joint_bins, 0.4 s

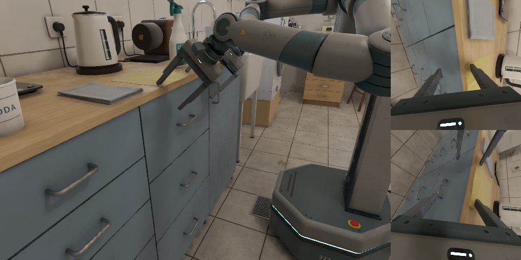R joints 87 -15 -107 90 -149 51 19, 550 387 869, 50 63 -59, 68 13 72, 122. L joints -21 68 25 117 57 -58 -69, 559 583 877, 72 1 -70, 70 1 72, 91. Torso joints 637. Camera 162 1216 1085, 41 -82 -41, -90 -44 -2

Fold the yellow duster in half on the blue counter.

139 128 135 123 144 123 119 243 135 138 127 126 135 125 132 180 129
